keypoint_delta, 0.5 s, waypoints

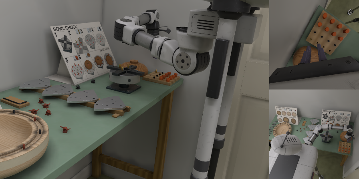R 146 351 1648, 19 98 5, 30 -1 -95, 22. Base. Camera 468, 3 32 95, 100 -8 0

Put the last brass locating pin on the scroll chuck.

R511558519502500502502500502 B499500500
